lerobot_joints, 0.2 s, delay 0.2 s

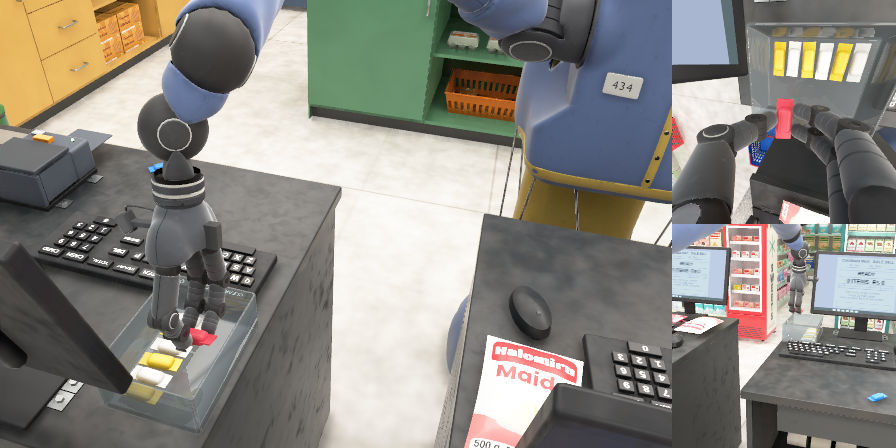R joints -43 134 22 81 -48 31 -57, 889 -618 126, 24 6 -97, -97 1 -24, 18, tips 0 -20 176, 15 20 178, -15 20 178. Torso joints 518. Camera 1312 -305 676, -77 -22 -60, -29 96 2
{"j1.pos": -43.2, "j2.pos": 134.1, "j3.pos": 22.2, "j4.pos": 81.0, "j5.pos": -48.0, "j6.pos": 30.9, "j7.pos": -57.0, "grip.pos": 12, "thumb_x.pos": 0.0, "thumb_y.pos": -20.1, "thumb_z.pos": 176.1, "index_x.pos": 15.2, "index_y.pos": 20.2, "index_z.pos": 177.8, "middle_x.pos": -15.2, "middle_y.pos": 20.2, "middle_z.pos": 177.8, "t1.pos": 517.6}

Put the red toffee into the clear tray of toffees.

{"j1.pos": -44.6, "j2.pos": 133.8, "j3.pos": 22.2, "j4.pos": 80.5, "j5.pos": -46.9, "j6.pos": 30.3, "j7.pos": -56.9, "grip.pos": 2, "thumb_x.pos": 0.0, "thumb_y.pos": -13.4, "thumb_z.pos": 174.0, "index_x.pos": 15.2, "index_y.pos": 14.7, "index_z.pos": 176.3, "middle_x.pos": -15.2, "middle_y.pos": 14.8, "middle_z.pos": 176.3, "t1.pos": 517.5}
